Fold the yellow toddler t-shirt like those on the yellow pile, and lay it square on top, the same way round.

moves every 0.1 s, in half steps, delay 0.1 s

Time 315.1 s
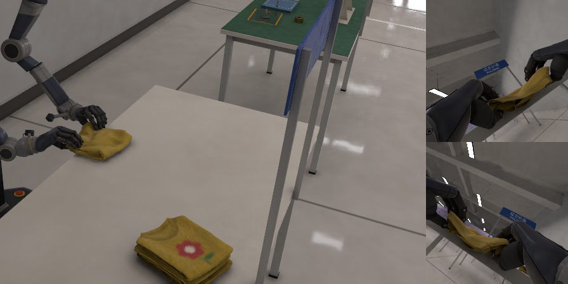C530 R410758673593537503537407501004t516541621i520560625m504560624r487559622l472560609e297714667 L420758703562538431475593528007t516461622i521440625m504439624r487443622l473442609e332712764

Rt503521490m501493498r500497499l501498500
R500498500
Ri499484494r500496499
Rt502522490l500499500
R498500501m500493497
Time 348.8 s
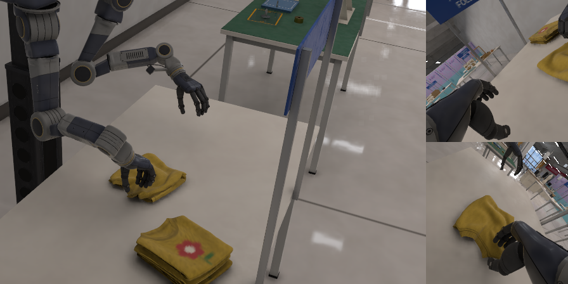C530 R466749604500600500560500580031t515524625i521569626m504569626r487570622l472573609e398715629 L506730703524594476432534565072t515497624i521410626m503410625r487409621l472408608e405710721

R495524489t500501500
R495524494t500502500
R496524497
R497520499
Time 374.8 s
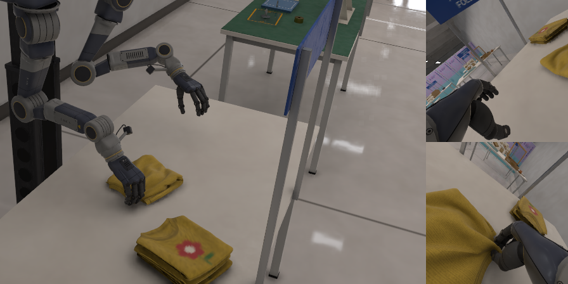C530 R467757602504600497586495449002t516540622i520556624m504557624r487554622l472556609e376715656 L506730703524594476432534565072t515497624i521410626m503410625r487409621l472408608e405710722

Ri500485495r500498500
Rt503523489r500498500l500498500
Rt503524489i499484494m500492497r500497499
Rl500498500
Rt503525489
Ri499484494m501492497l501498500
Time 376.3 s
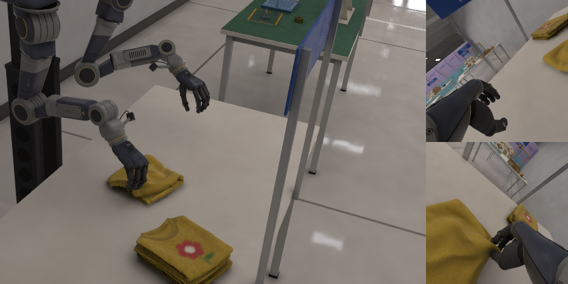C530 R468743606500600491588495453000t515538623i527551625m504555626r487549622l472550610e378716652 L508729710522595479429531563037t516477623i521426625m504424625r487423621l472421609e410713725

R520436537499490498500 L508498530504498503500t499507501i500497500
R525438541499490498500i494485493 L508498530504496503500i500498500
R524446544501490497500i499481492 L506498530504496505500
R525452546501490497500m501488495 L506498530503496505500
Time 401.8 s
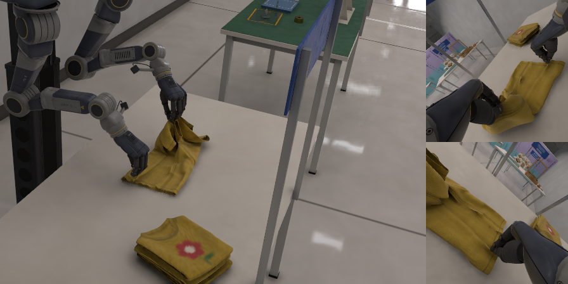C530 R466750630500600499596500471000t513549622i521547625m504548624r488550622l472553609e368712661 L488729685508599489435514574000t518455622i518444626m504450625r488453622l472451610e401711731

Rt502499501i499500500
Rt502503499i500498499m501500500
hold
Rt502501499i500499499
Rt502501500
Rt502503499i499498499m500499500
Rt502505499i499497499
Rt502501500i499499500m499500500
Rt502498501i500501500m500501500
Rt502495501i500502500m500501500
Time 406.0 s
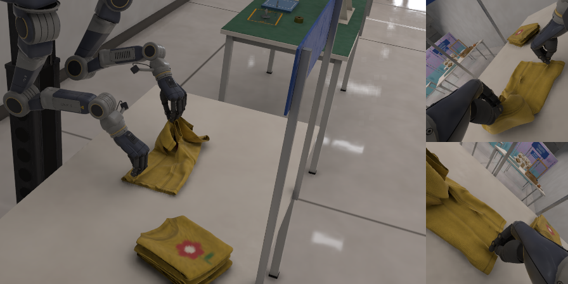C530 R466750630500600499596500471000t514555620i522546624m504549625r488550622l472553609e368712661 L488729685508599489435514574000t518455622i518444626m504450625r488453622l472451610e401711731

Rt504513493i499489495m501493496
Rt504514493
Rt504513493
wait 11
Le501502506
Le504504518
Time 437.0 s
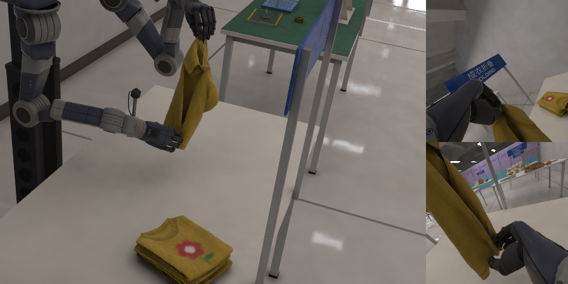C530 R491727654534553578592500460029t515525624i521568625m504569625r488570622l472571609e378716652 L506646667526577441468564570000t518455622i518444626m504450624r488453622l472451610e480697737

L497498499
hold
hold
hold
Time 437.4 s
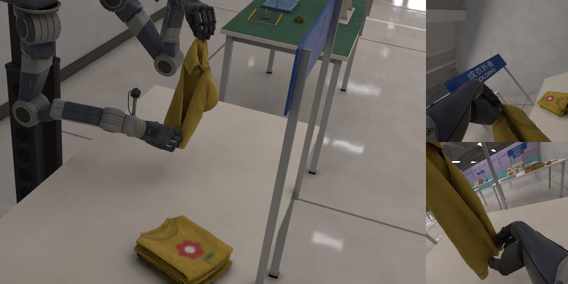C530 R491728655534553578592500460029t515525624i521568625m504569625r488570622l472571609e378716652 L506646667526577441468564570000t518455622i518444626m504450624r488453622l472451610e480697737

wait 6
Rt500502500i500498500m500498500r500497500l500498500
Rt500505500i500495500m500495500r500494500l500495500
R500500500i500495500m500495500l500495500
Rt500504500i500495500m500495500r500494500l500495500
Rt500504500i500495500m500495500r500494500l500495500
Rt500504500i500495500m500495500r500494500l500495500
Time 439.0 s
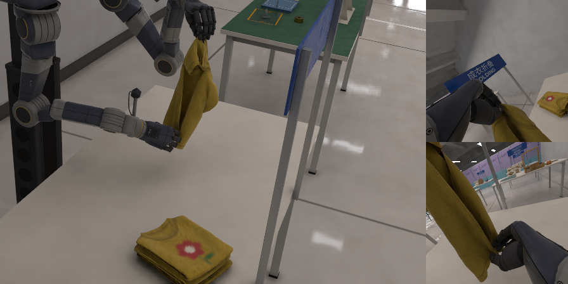C530 R491728655534553578592500460007t515534624i521556626m504557626r488555622l473559609e378716652 L506646667526577441468564570000t518455622i518444626m504450624r488453622l472451610e480697737

Rt500505500i500493499m500494500r500494499l500495500
R500498500t500505500i500493499m500494500r500494500l500495500
Rt500505500m500494500l500495500
R501500502t500507499i500495498m500495499r500498500l500495500
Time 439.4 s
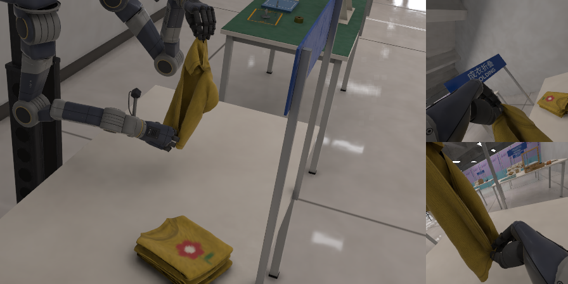C530 R491728654534553578592500460000t515537625i521552626m504551626r488548622l472553609e378716652 L506646667526577441468564570000t518455622i518444626m504450624r488453622l472451610e480697737

Rm500497498
Rt502520493i499489496m501494496
R498498501t504532487i498484493m501491495
Rt505537482i497481491m501489494
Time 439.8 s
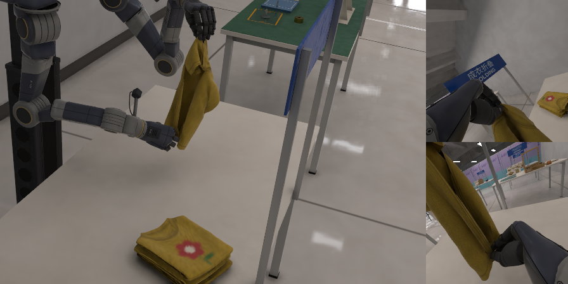C530 R492728655534553578592500460000t514537626i522549625m504549626r488547622l472549609e378716651 L506646667526577441468564570000t518455622i518444626m504450624r488453622l472451610e480697737

Rt505536483
hold
hold
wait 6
R495494494497500499500 L497498504
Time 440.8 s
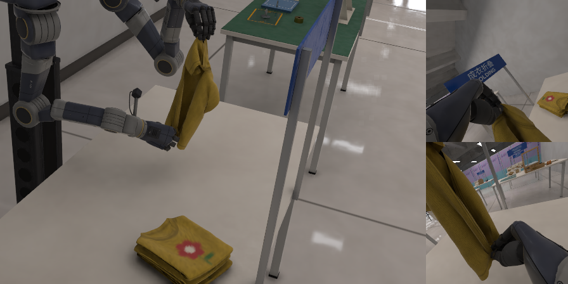C530 R492728655534553578592500460000t513538625i521550625m504549626r488547622l472549609e378716651 L506646667526577441468564570000t518455622i518444626m504450624r488453622l472451610e480697737

R494488487493502499500 L498500505500498500500
R491484482491504500500 L499500507499496498500i501521492
R489480478488504499500 L500498509499496498500
R488478475486504498500 L501498511499496498500
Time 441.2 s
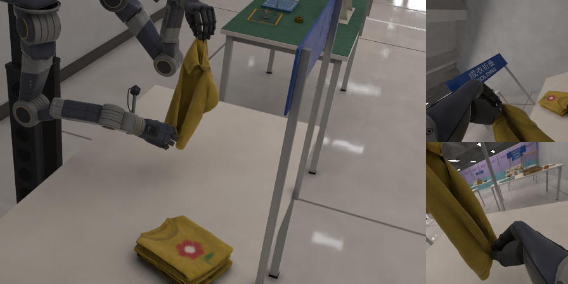C530 R490725651536558573591497458000t513538625i521550625m504549626r488547622l472549609e378716652 L506647668528576442467565569000t521454622i525445627m504453623r488453622l472451610e480698738

R486478471484504499500 L503498512500494500500t498476488
R487478469484504499500 L503498512498494501500t498476488
R489478468484504499500 L502498513497494499500m500504498
R491476467485504496500 L500500513499494498500
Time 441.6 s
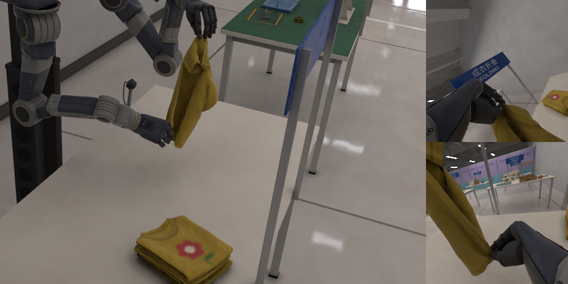C530 R488720644538567564589491456000t513538625i521550625m504549626r488547622l472549609e378716652 L508646671531576442464566566000t521454622i527445627m504453623r488453622l472451610e479699739

R490476471485504496500 L500500513499494498500
R490478476485502496500 L501498511499494498500
R491478478488502497500 L503498510500494500500
R493482481490502498500 L500498509500496500500
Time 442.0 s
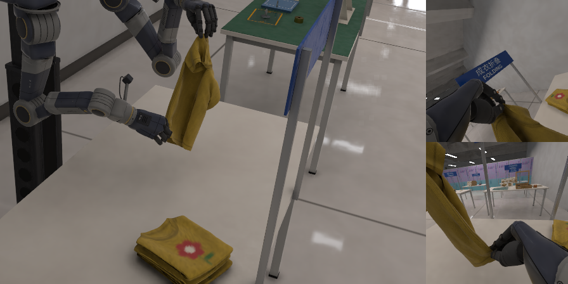C530 R486716637541572555588484455000t513538625i521550625m504549626r488547622l472549609e379716652 L509647673534575443461566564000t521454622i528445627m504454623r488453622l472451610e478699739

R494486487492502497500 L498498505
hold
R497496499
hold
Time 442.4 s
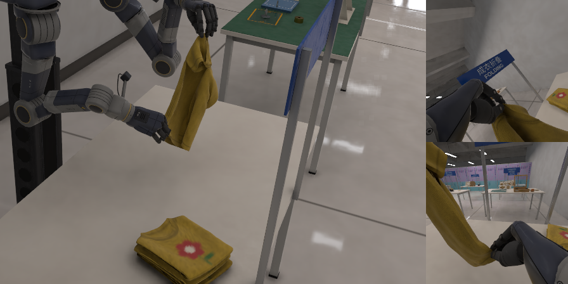C530 R486714635542574552588482455000t513538625i521550625m504549626r488547622l472549609e379716652 L509646674534575443461566564000t521454622i528445627m504454623r488453622l472451610e478700740

hold
R498500501
hold
hold
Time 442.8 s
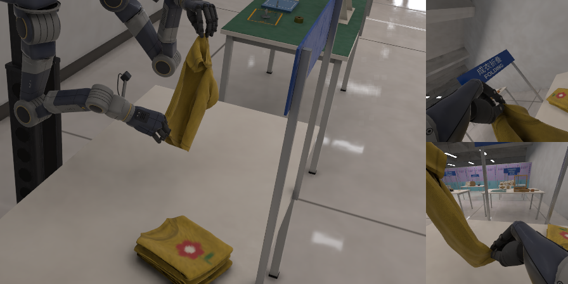C530 R486714635542574553588482455000t513538625i521550625m504549626r488547622l472549609e379716652 L509646674534575443461566564000t521454622i528445627m504454623r488453622l472451610e478700740

R498500501
hold
hold
hold
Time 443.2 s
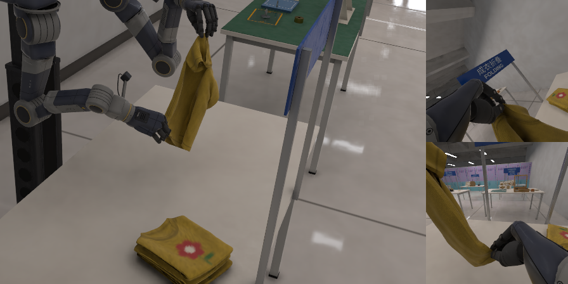C530 R486714635542574553588482455000t513538625i521550625m504549626r488547622l472549609e379716652 L509646674534575443461566564000t521454622i528445627m504454623r488453622l472451610e478700740

hold
hold
hold
hold
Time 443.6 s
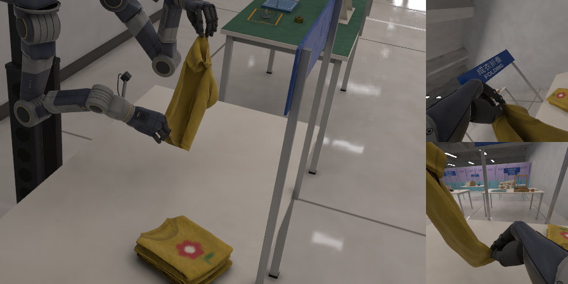C530 R486714635542574553588482455000t513538625i521550625m504549626r488547622l472549609e379716652 L509646674534575443461566564000t521454622i528445627m504454623r488453622l472451610e478700740

hold
hold
hold
hold
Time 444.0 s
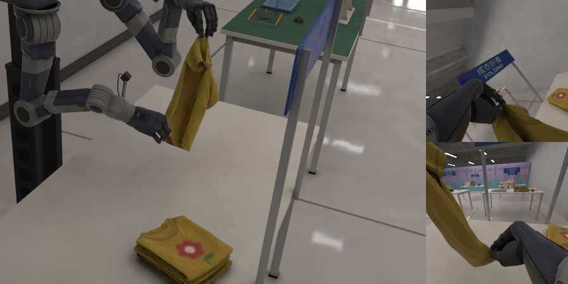C530 R486714635542574553588482455000t513538625i521550625m504549626r488547622l472549609e379716652 L509646674534575443461566564000t521454622i528445627m504454623r488453622l472451610e478700740

hold
R496490497497500499500 L499504507499498503500
R496480491495500498500 L503512512500498504500
R495474485492498497500 L505518515501498506500
R495470485489498496500 L506522517501498506500
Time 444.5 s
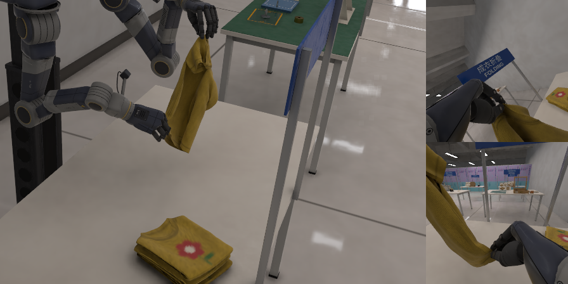C530 R485711634543575550588479457000t513538625i521550625m504549626r488547622l472549609e380717651 L510649676532576444458565564000t521454622i528445627m504454623r488453622l472451610e476701741

R497466484488500495500 L506524517501496506500
R496464482489500496500 L504526518502496508500
R498458481487498495500 L503530516504498509500
R498456481487498495500 L505532515503498510500
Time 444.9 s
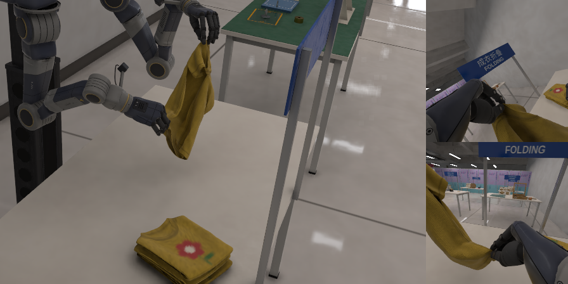C530 R485703629545578543587472459000t513538625i521550625m504549626r488547622l472549609e384717647 L511655680529579446453561564000t521454622i528445627m504454623r488453622l472451610e472704742

R497454484486498494500 L504536513503496510500
R497452484486498494500 L504538513503496512500
R497450486483498493500 L503538512503496512500
R498448487483498493500e525496461 L503540510503496512500
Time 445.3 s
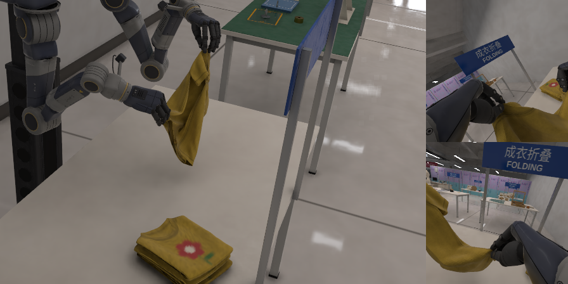C530 R485693625548581534586464464000t513538625i521550625m504549626r488547622l472549609e390717641 L513664683524582448446555564000t521454622i528445627m504454623r488453622l472451610e466708743

R500446491483498493500 L502542508503496512500
R498446492481498494500 L501542506502496513500
R498444496481498494500 L500544504503496514500
R499444498483498493500 L501544502504496513500
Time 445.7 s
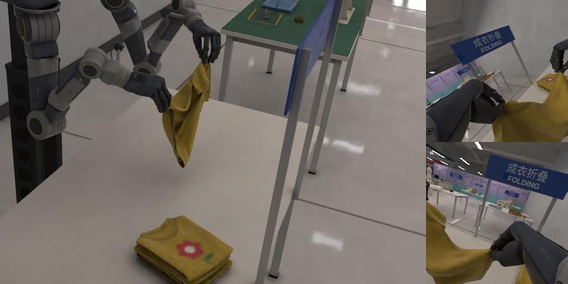C530 R485681623551582523585455471000t513538625i521550625m504549626r488547622l472549609e396716631 L513674684517585451439548563000t521454622i528445627m504454623r488453622l472451610e459711743

R499442503484496490500 L500544500501498515500
R499442503485494487500 L496544497497500517500
R500444504487494486500 L494544492497498517500
R499444507487494486500 L493544486497498517500
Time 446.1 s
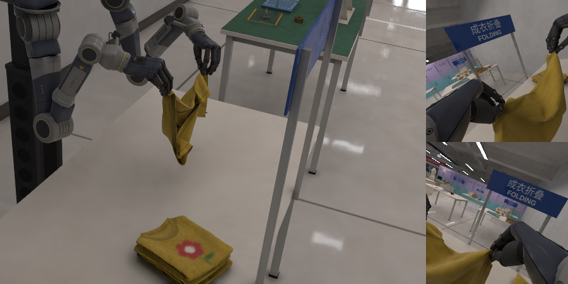C530 R486668623558580516581445480000t513538625i521550625m504549626r488547622l472549609e404712623 L513684683506587450433541562000t521454622i528445627m504454623r488453622l472451610e452714743

R501446511489492486500 L490542480497500517500
R504448513489492486500 L489542478498500514500
R504450513488494488500 L487540477498500514500
R505452515488494488500 L485540474496500515500
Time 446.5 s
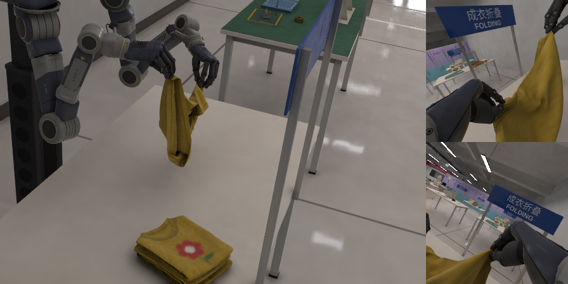C530 R487657625564576511577436490000t513538625i521550625m504549626r488547622l472549609e411708616 L510694678496586449428533562000t521454622i528445627m504454623r488453622l472451610e446715742

R505454515489494487500 L486536471498498514500
R505456515490496489500 L487534473497498512500
R506460517491496491500 L485532474497500512500
R506464517491496491500 L485530474499500512500
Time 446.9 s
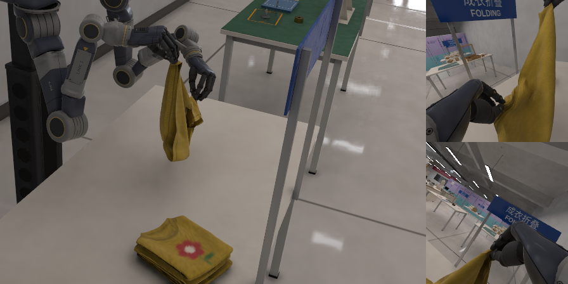C530 R489647628570571508572430498000t513538625i521550625m504549626r488547622l472549609e417703611 L507702672487584447425526561000t521454622i528445627m504454623r488453622l472451610e442716742

R507468514493496490500 L488526475498500510500
R505470515494496492500 L489522478497500508500
R504474513495496494500 L489520481499498507500
R503480512496498495500 L490516485498498505500
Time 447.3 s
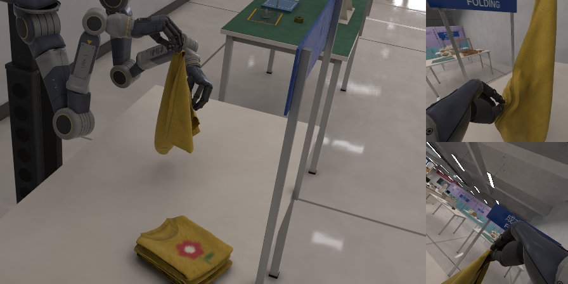C530 R491641631573568506568426504000t513538625i521550625m504549626r488547622l472549609e422699608 L505707666481582447423521560000t521454622i528445627m504454623r488453622l472451610e440716741

R502488508 L494510492499500503500
R497494504499500498500
R496498502 L498498501
hold
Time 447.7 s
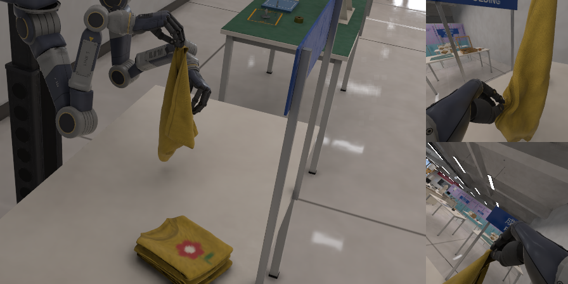C530 R492639632574567506567426505000t513538625i521550625m504549626r488547622l472549609e423698608 L504709665480582446423521560000t521454622i528445627m504454623r488453622l472451610e439717741

hold
hold
hold
hold
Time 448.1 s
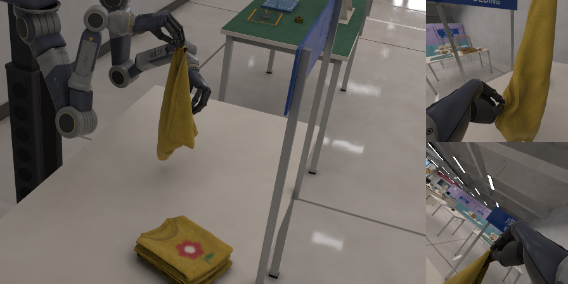C530 R492639632574567506567426505000t513538625i521550625m504549626r488547622l472549609e423698608 L504709665480582446423521560000t521454622i528445627m504454623r488453622l472451610e439717741

hold
hold
hold
hold
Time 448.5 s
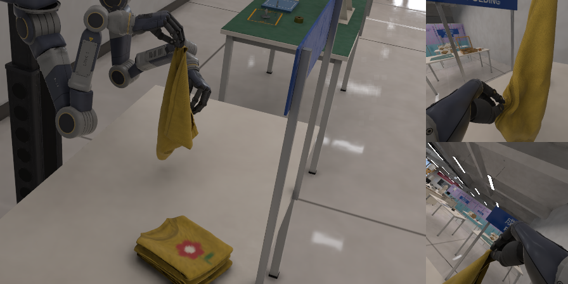C530 R492639632574567506567426505000t513538625i521550625m504549626r488547622l472549609e423698608 L504709665480582446423521560000t521454622i528445627m504454623r488453622l472451610e439717741

hold
hold
hold
hold
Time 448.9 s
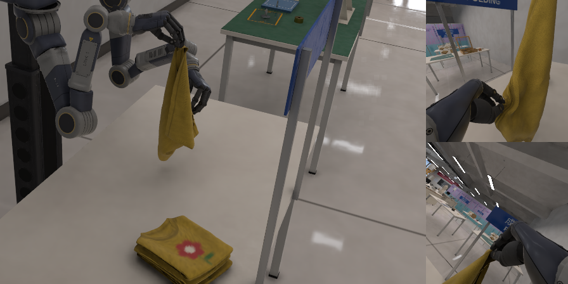C530 R492639632574567506567426505000t513538625i521550625m504549626r488547622l472549609e423698608 L504709665480582446423521560000t521454622i528445627m504454623r488453622l472451610e439717741

hold
hold
hold
hold
hold
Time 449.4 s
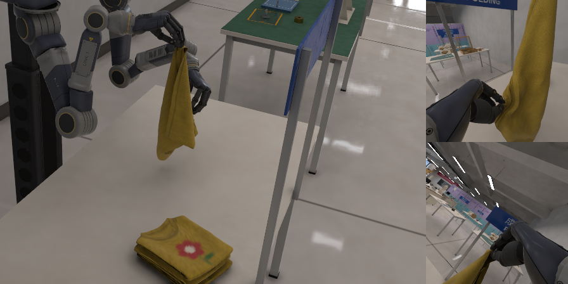C530 R492639632574567506567426505000t513538625i521550625m504549626r488547622l472549609e423698608 L504709665480582446423521560000t521454622i528445627m504454623r488453622l472451610e439717741

hold
hold
hold
hold
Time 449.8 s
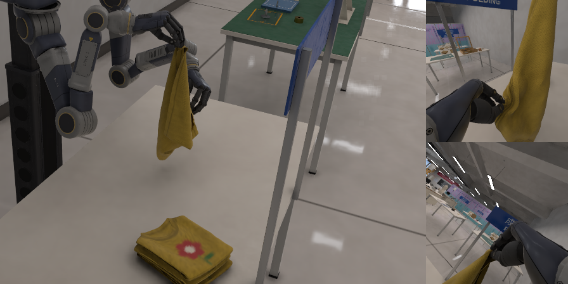C530 R492639632574567506567426505000t513538625i521550625m504549626r488547622l472549609e423698608 L504709665480582446423521560000t521454622i528445627m504454623r488453622l472451610e439717741

L495502494498500501500
L492506484497500504500
L488510475497500504500
L486512471497500504500
L485514469495500504500
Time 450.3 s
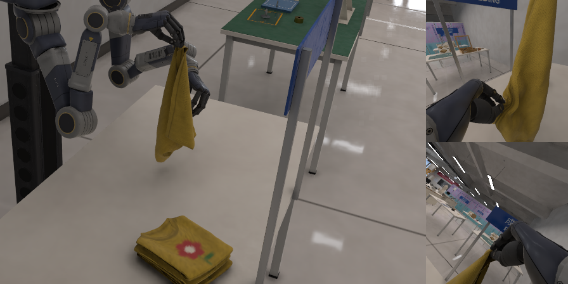C530 R492639632574567506567426505000t513538625i521550625m504549626r488547622l472549609e423698608 L502710661478581445423520560000t521454622i528445627m504454623r488453622l472451610e439717741

L488514470
L489512477496500502500
L489508481
L493504490498498501500
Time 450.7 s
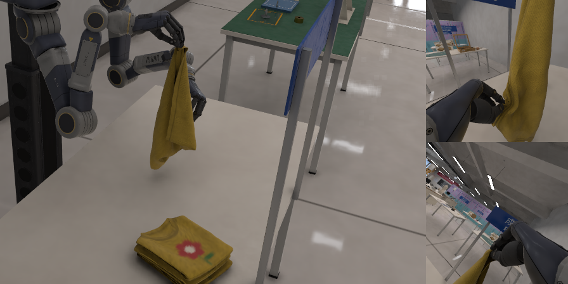C530 R492639632574567506567426505000t513538625i521550625m504549626r488547622l472549609e423698608 L500713655476579443422520560000t521454622i528445627m504454623r488453622l472451610e438717741

hold
hold
hold
hold
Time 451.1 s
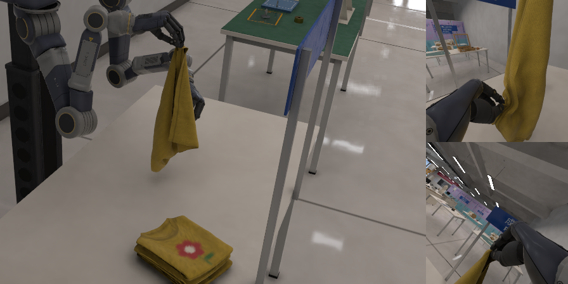C530 R492639632574567506567426505000t513538625i521550625m504549626r488547622l472549609e423698608 L499714654476578442422520559000t521454622i528445627m504454623r488453622l472451610e437717741

hold
hold
L501498502
hold
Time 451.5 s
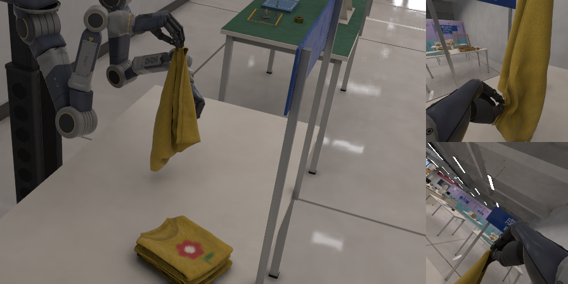C530 R492639632574567506567426505000t513538625i521550625m504549626r488547622l472549609e423698608 L499714654476578442422520559000t521454622i528445627m504454623r488453622l472451610e437717741

hold
hold
hold
hold
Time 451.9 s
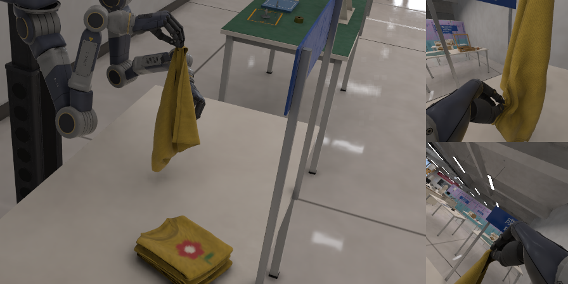C530 R492639632574567506567426505000t513538625i521550625m504549626r488547622l472549609e423698608 L499714654476578442422520559000t521454622i528445627m504454623r488453622l472451610e437717741

hold
Lt498478489i492519492m500501499r499499500l500499500
Lt496494496i493509496m500490502r499491501l498489502
Lt495520502i494487500m500477503r499474502l498476502
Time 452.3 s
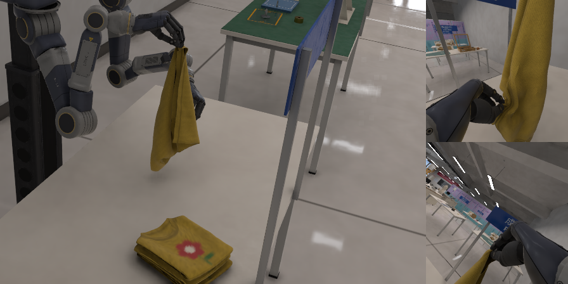C530 R492639632574567506567426505000t513538625i521550625m504549626r488547622l472549609e423698608 L499714654476578442422520559000t521454622i528445627m504454623r488452622l472451610e437717741

Lt495534502i496477499m500467502r500470501l500469500
Lt497537502i498477499m501472501r500474499
Lt499522501i498481499m500484500r501487498
Lt500508500i498492499r501494499l502494498
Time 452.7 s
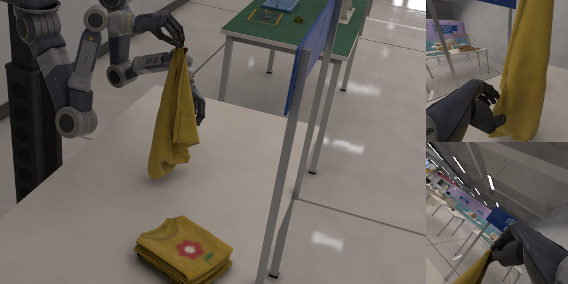C530 R492639632574567506567426505000t513538625i521550625m504549626r488547622l472549609e423698608 L499714654476578442422520559049t515486624i522423626m504420625r487421623l471420610e437717741

hold
Lt500499500r500499500l501497499
hold
L499500503
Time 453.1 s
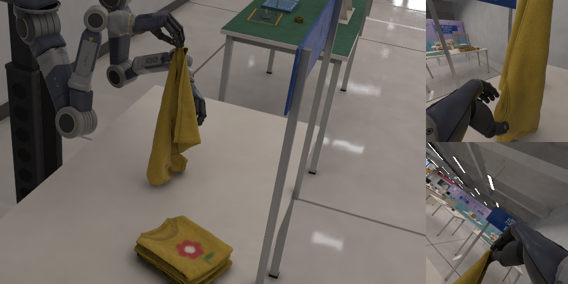C530 R492639632574567506567426505000t513538625i521550625m504549626r488547622l472549609e423698608 L499714654477578442422520559056t515489624i521418625m504418625r488417622l473415609e437717741

hold
L500500504
L498498505
L499498507
